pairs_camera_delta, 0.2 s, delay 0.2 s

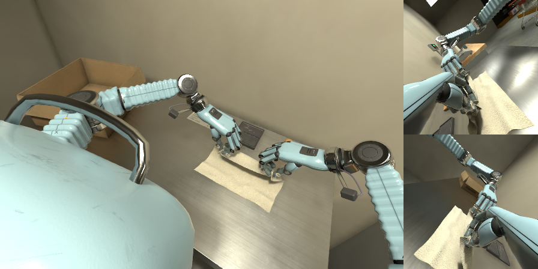R 223 118 601, -11 71 70, -80 -47 36, 1, tips 17 82 125, 24 98 127, 6 101 127, -11 96 123, -28 100 106. L 73 50 668, -4 72 69, -86 -37 34, 0, tips 16 -83 125, 24 -98 127, 6 -98 127, -11 -93 122, -27 -96 107. Camera 1462, 9 -73 -68

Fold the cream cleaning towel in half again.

R: position x=-30 y=+40 z=-7 rotation rx=+0.1 ry=-2.3 rz=-1.5 grip=-1 thumb thumb_x=+0 thumb_y=+1 thumb_z=-1 index index_x=+0 index_y=-1 index_z=+0 middle middle_x=+0 middle_y=-1 middle_z=+0 ring ring_x=+0 ring_y=+1 ring_z=+0 little little_x=+0 little_y=+1 little_z=+0 | L: position x=-28 y=+35 z=-8 rotation rx=-0.4 ry=+1.8 rz=+1.9 thumb thumb_x=+0 thumb_y=-5 thumb_z=-2 index index_x=-1 index_y=+5 index_z=-2 middle middle_x=+0 middle_y=+1 middle_z=-1 ring ring_x=+0 ring_y=-1 ring_z=+0 little little_x=+0 little_y=+0 little_z=+0
